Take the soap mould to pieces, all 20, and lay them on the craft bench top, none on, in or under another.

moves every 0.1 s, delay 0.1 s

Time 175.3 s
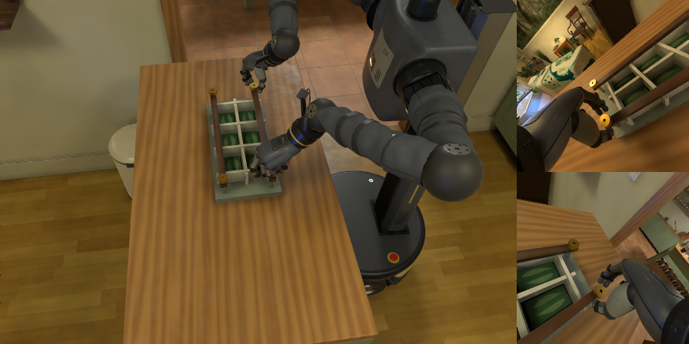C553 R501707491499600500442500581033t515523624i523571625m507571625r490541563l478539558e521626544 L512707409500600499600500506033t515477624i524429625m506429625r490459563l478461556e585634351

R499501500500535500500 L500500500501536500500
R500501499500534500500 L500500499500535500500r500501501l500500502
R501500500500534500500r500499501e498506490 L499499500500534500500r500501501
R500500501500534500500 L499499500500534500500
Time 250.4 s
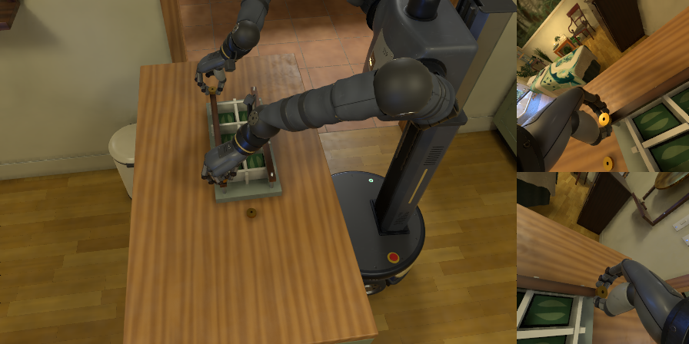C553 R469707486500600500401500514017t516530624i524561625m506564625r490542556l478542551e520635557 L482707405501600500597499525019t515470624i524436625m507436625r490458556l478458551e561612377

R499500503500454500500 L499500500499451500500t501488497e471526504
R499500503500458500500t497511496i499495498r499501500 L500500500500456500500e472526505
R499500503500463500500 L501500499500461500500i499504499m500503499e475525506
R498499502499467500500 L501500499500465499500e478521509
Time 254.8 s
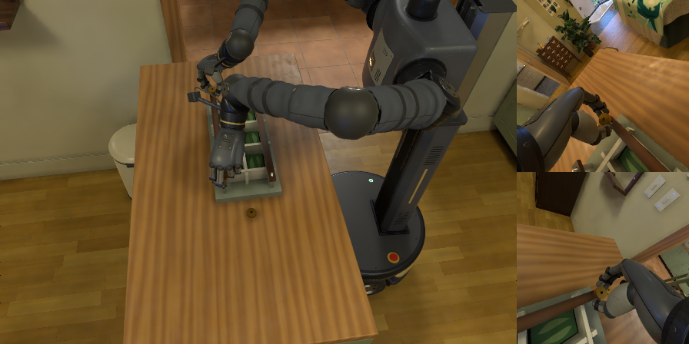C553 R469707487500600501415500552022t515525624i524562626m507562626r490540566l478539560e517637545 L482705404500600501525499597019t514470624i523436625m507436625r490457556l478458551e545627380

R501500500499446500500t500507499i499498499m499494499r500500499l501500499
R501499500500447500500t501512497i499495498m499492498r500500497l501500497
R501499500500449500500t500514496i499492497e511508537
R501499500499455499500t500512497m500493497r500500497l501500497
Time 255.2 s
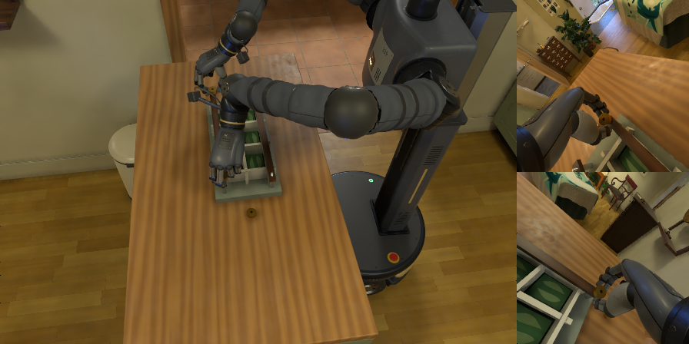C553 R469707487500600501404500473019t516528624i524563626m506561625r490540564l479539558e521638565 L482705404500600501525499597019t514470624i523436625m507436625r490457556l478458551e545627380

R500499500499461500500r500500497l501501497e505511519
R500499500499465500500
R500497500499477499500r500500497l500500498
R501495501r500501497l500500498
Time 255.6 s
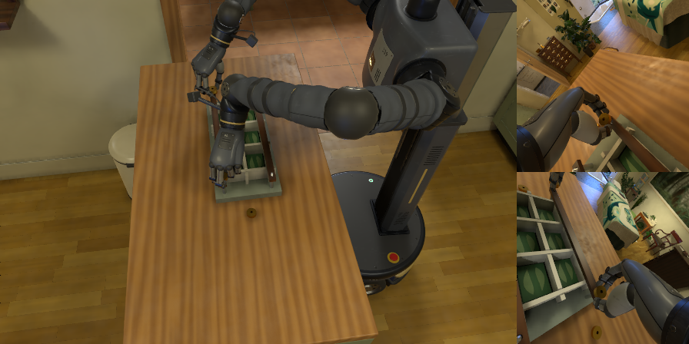C553 R469707487499600501434500425018t515528624i524562625m506561625r490540561l479540555e524642573 L482705404500600501525499597019t514470624i523436625m507436625r490457556l478458551e545627380

R501496500t501510498i499494498m500494498l500500498
Rt501508498i499495498m500495498r500501498l500501498
R500499500i499495499r500501498
Ri499496499l500501499
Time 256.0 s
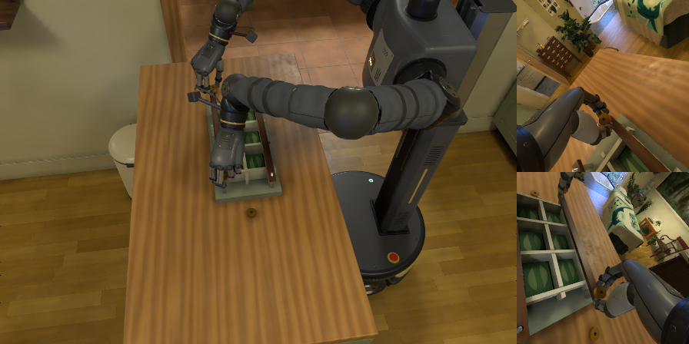C553 R469706487500600500436500423019t515527624i524561625m506560625r490541558l479540552e524644574 L482705404500600501525499597019t514470624i523436625m507436625r490457556l478458551e545627380

Rr500501499l500501499
R500494500 L501494500
R499488500 L502487499
R489491500500503501500r499501499 L508490488500505500500
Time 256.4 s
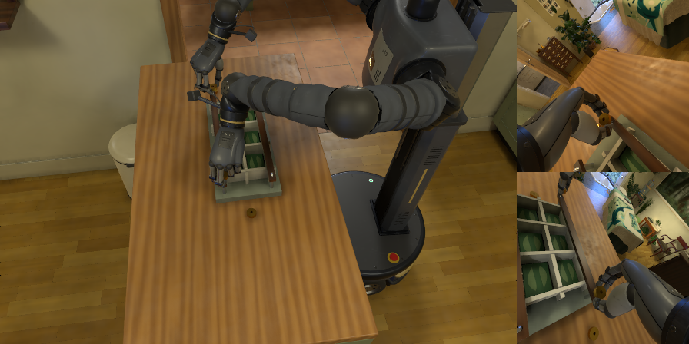C553 R469704487500600500436500423019t515527624i524562625m506560625r490542557l478541551e524643574 L482704404500600501525499597019t514470624i523436625m507436625r490457556l478458551e545627380

R478499498500507500500 L517500473500511500500e526504469
R471511495500510500500 L521512462500516500500e536512458
R468520494500513500500 L522521457500520500500t502491498i500506498m499503499e542519455
R468526495500514500500t501510498i499495499m500495498 L521525458500523500500t502490497m499504499
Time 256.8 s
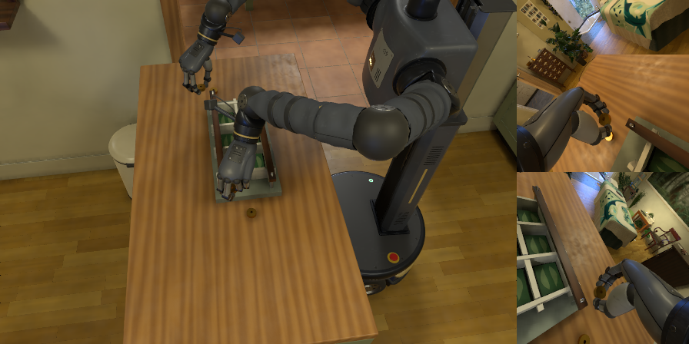C553 R459706486500600500427500431019t515527624i524562625m506560625r489543556l478542551e521644569 L489706392501600500543500590019t514470624i523436625m506436625r490457556l478458551e556628368

R470528497500514501500t501512497i499494498 L521527462500523500500t502489497
R476527498500513501500t501513497m500494497 L519526471500520500500t501488497i499507498m500505499
R481523497500511501500 L516524479500517501500t501489497
R488514498500507501500 L510516488500510501500
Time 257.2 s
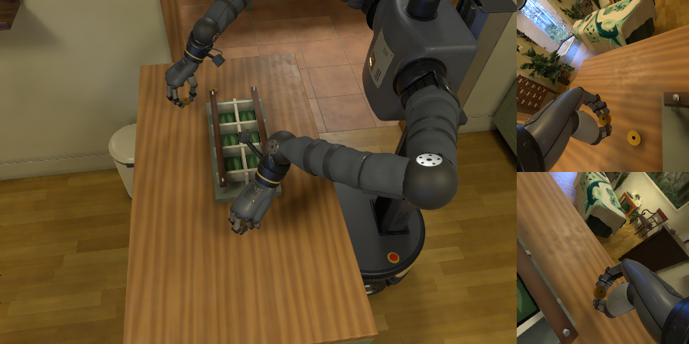C553 R447718484501600500415501448018t515527624i524561625m507560625r489543556l478542551e517649559 L498717377501600500570499571018t515469624i524437625m506436625r490457556l478458551e576640351

L504505496500503500500
R499500501t501511497m499495498 Lt501491498i499506499m500504499
Rt501509498i499496499m500496499 Lt501493499i499505499m500503499
hold
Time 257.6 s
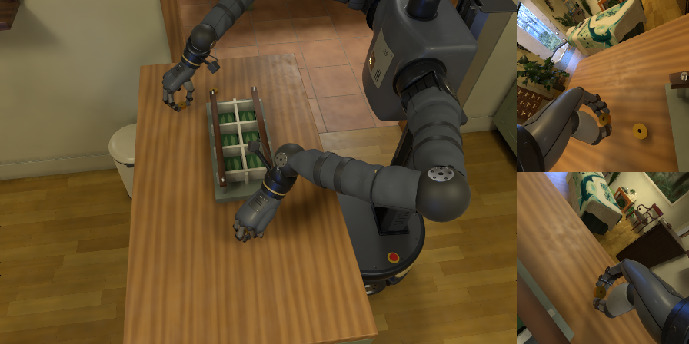C553 R444720484500600500413500451018t515527624i524561625m506560625r489543556l478542551e515651556 L499720375500600500574500567018t514470624i525437625m506436626r490457556l478458551e582645348

hold
R501499499 L500500499t502492498
R501499499 L500499499
L500499499
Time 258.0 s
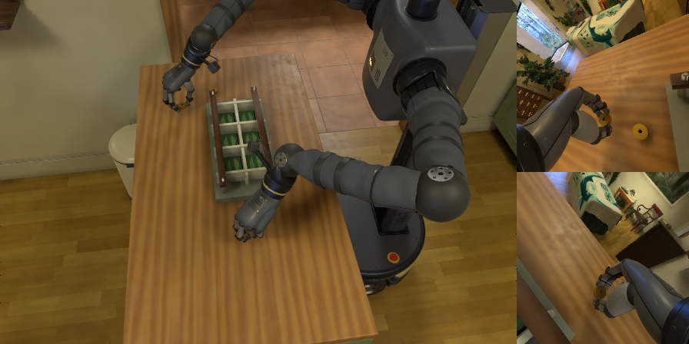C553 R444720484500600500413500451019t515527624i524562625m507560625r489543556l478542551e515651556 L499720374500600500574499567019t515470624i524437625m506436626r490457556l478458551e582644348

hold
L500500500
R500500500
R500503500 L500503500
R500512500 L499511500
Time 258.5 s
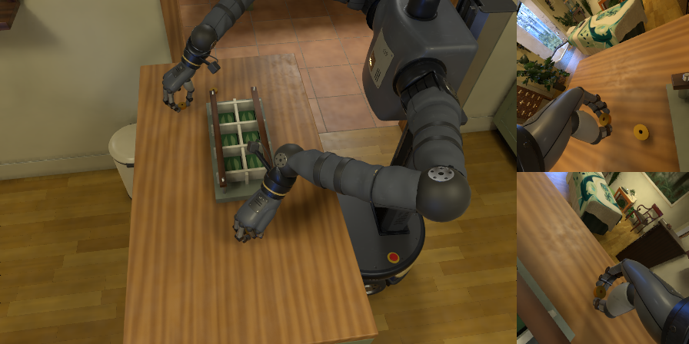C553 R444720484500600500413500451019t515527624i524562625m507560625r489543556l478542551e515651556 L499720374500600500574500567019t515470624i524437625m506436626r490457556l478458551e582644348

R500517500e499505497 L499516500
R500514500 L500514499
R500507500 L501508499
R501502500m499495498 L501503500
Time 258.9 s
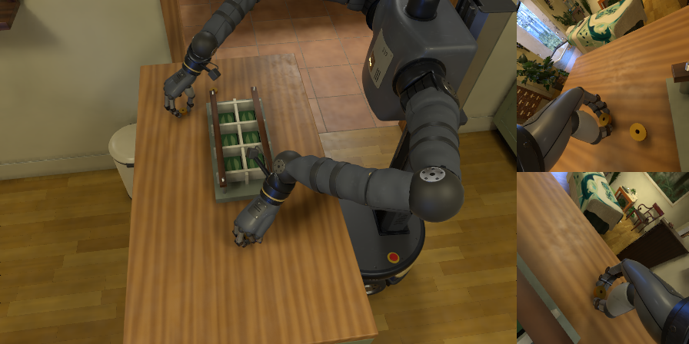C553 R444726484500600500413500451019t515527624i524562625m507560625r489543556l478542551e515653555 L499726374501600500574499567019t515470624i524437625m506436626r490457556l478458551e580645349

hold
hold
hold
Lt500491497i498506498
Lt500489497m500504499
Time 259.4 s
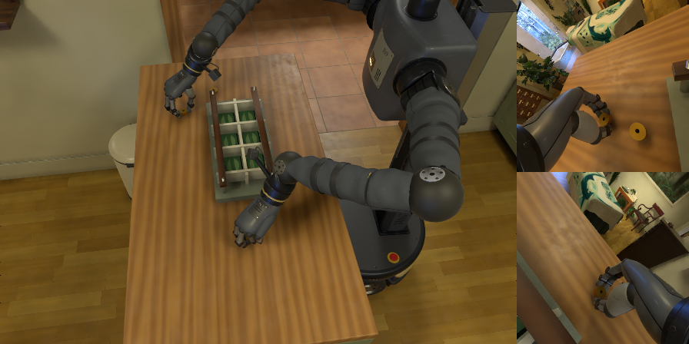C553 R445726483500600500413500451019t515527624i524562625m506560625r489543556l478542551e515653555 L499726374500600500574500567019t515470624i524437625m506436626r490457556l478458551e579646349

R499501501 Lt501488497i498507498
Lt501490497i499506498
Lt502488497i499507498m500505498
Rt499509498
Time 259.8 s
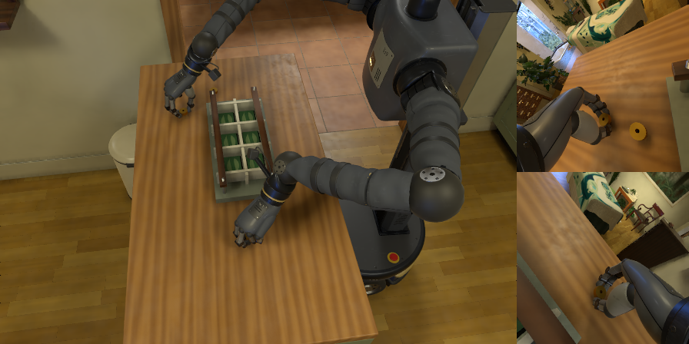C553 R445726484500600500413500451019t516527624i524562625m506560625r489543556l478542551e515653555 L499726374500600500574500567018t514470624i524437625m506436626r490457556l478458551e579646349

Rt499510497m500494497
Rt500506498i499497499m500497498 Lt501493498i499504499m500503499
R499500500t500501500i500499500m500499500 Lt500499500i500501500m500501500
Rt501499500i500501500m500502500 L501500500t500501500i500499500m500499500
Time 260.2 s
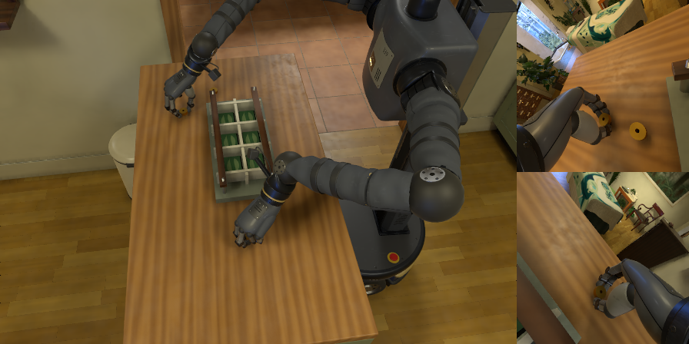C553 R444726484500600500413500451019t515527624i524562625m506560625r489543556l478542551e515653555 L499726374500600500574500567018t514470624i524437625m506437625r490457556l478458551e579646349

R500498499t501498500i500503500m500503500 L501499500t500502500i500497500m500497500
R500494499t501497500i500504500m500504500 L501495500t500503500i500496500m500496500
R500487499t500494500i500508500m500508500r500499501l500499501 L500486501t500506500i500494500m500493500r500501501l500501501
R501480501500501500500t499492500i500510500m500512500r501497503 L498480505500502500500t501508500i500492500m500491500r500501502
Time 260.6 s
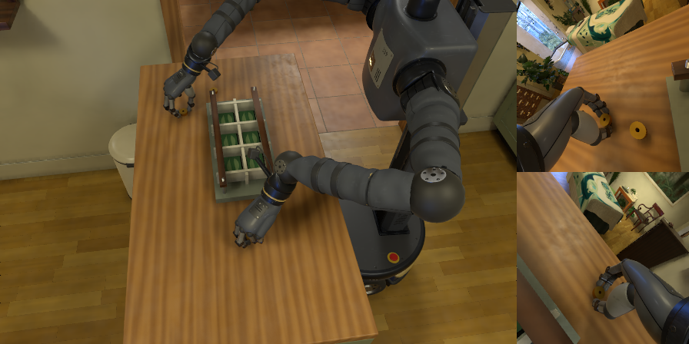C553 R444725483500600500413500451024t516524624i524564625m506563625r489543556l478542551e515653555 L499725374501600500574499567024t514473624i524434625m506434625r490457556l478458551e580646348

R503475502500504500500t499495500r500498506l501498505 L493477513500506500500t501507500i500493500r500502506l501502505
R506472501500507500500t500499500r500499505l501499504 L488477521500511500500r500501505l501501504
R512471500500509500500t500501500l501498504 L484478528500515500500l501501506
R519471499500510499500r500500502l500500504 L482479533500517500500r500500502
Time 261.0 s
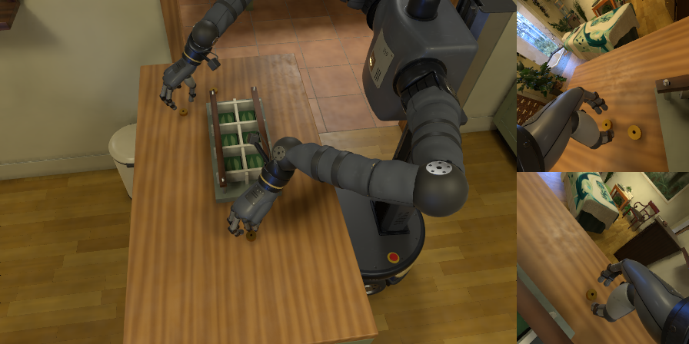C553 R446715484500600500410500456041t515518624i524574625m506574625r490540561l478539555e516647556 L497716379501600500580499560040t515481624i524426625m506425626r490459561l478460555e579641350

R526473498500511499500r500500502 L482481535500518501500r500500502l500501504e483487511
R532479499500511500500r500500502l501500502 L482483536500518501500r500500502l500500502e482488512
R535488500500511500500r500500502l501500501 L481484537500517500500r500500502e480487514
R534496500500510499500r500500502 L481488535500516500500r500500502
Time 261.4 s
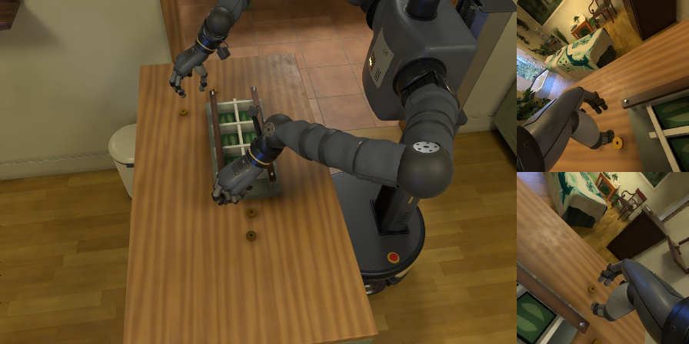C553 R457703483500600500404500472041t515519624i524574625m506575625r490540564l478539559e520635559 L488708394500600500593500536041t515481624i524425625m506425626r490459563l478461559e572635355

R527504501501509499500e505488498 L484495530501514500500
R518508501501507500500e502493496 L490499522501511501500
R509505499e501497498 L496501510r500501501
hold
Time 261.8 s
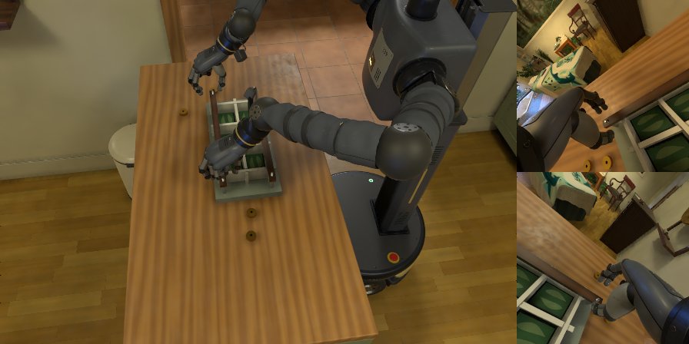C553 R468704484499600500401499485041t515519624i524574625m506575625r490540566l479539559e523630559 L482705408500600500599500515041t515481624i524425625m506425626r490459565l478461560e564631360

hold
L500500500500500500500
L500500500
hold
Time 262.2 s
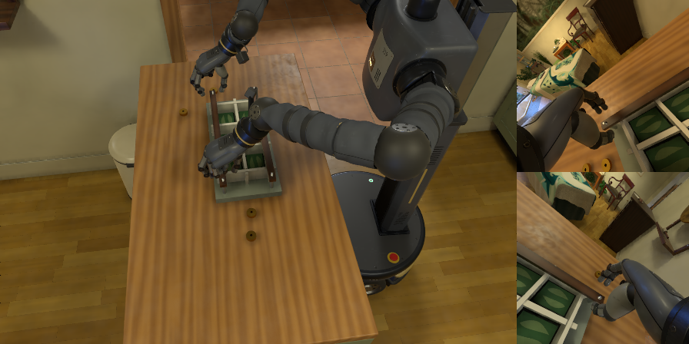C553 R469704484500600500401500486041t515519624i524574625m506575625r490540566l479539559e523630559 L481705408500600500599500515041t515481624i524425625m506425626r490460566l478461560e564631360

R501504500t500505500i500495500m500495500 L500504499t500495500i500505500m501505500
R501514501 L499513499
R501520501t500505500i500495500 L498519499t500495500i500505500m500505500
R499515501t500504500i500495500m500495500 L498515499t500496500i500505500m500506500
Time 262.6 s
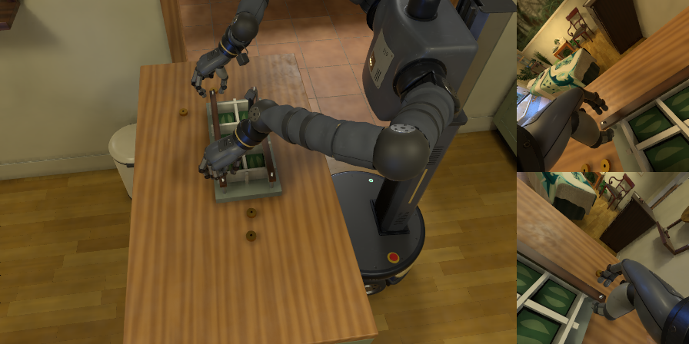C553 R470707484500600500401500485034t515522624i524571625m506571625r490540566l479539559e522631558 L481707408500600500599500515034t515478624i524429625m507428626r490460566l478461560e563632361

R499508501t500504500i500495500 L499508500t500496500i500505500m500506500
R500503500t500504500i500495500m500495500 L501503500t500496500i500505500m500506500
Rt500504500i500495500m500495500 Lt500496500i500506500m500506500
Rt499504500i500495500m500495500 Lt500496500i500505500m500506500
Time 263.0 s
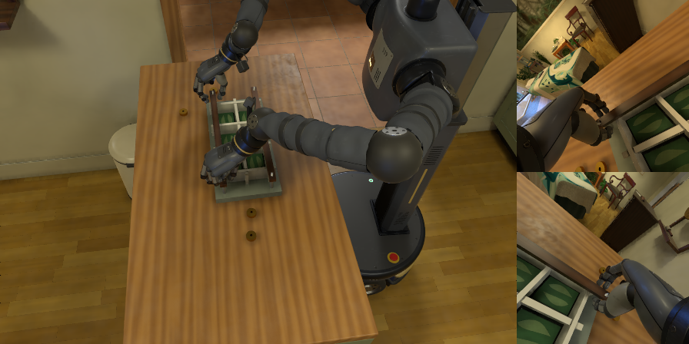C553 R469712484500600500401500485024t516527624i524565625m506566625r490540566l479539559e521633558 L481712408500600500599500515023t515473624i524435626m506435626r490460566l478461560e561634361

Rt499504500i500494500m500495500 Lt500496500i500506500m500506500
Rt500504500i500494500m500495500 Lt500496500i500506500m500506500
Rt500499500i499499500m500495500 Lt500501500i500504500m500500499
Rt501507498i499496498m500498499 L501500501t500492497i499504498m499504497r500500499
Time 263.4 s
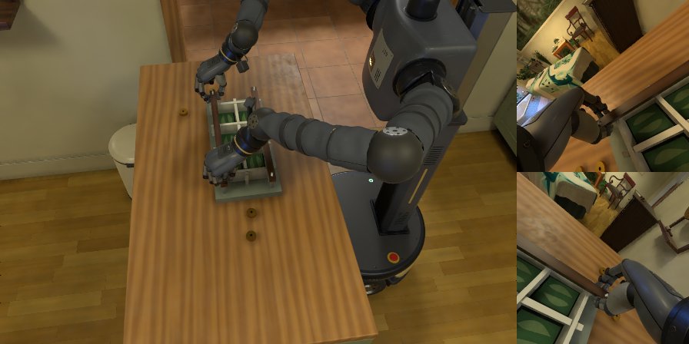C553 R469711484500600500401500485015t515530625i524560626m506560625r490540566l479539559e521633558 L481712408500600500599500515015t515471625i524440626m507441626r490460566l478461560e562634361

Rt501517495i498493497m500495497r500501498l500500498 L501500502t501483495i498507497m499508496r500500497l500500497
Rt502525491i498489496m500492495r500500497 Lt502476491i497511495m499512494l501500497
Rr500500497l501500497 Lt503477492r500500497
Ri498488496m499490496r500500497 Lm500512495r500500497l501499498
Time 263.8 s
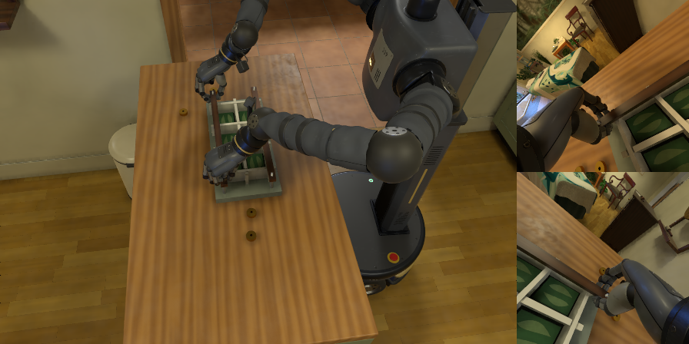C553 R469712484500600500401500485013t515531624i524559625m506559625r490540565l479539558e521633558 L481712408500600500599500515013t515469624i524441626m506441625r490460564l478461558e561634361

Rm499490495r500500497l501501498 Ll501500498
Rr500500497l500500498 Li499512496r500500497l500500498
R500498500r500500497l500500498 L500497501r500500497l500500498
R500494500 L500493501
